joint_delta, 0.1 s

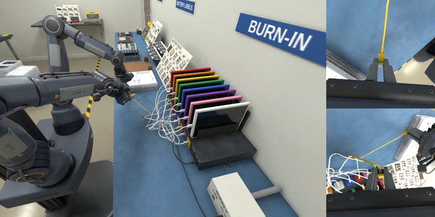R joints -11 14 27 112 -12 25 30, 424 51 175, 40 58 -71, -30 81 50, 13. L joints 20 12 21 111 -28 61 142, 394 265 64, 1 1 -100, -81 -59 -1, 11. Torso joints 400. Base. Camera 432 -585 607, 20 74 -64, 97 -24 1

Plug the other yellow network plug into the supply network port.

R509490506504511506490495 L491477511500504517467496
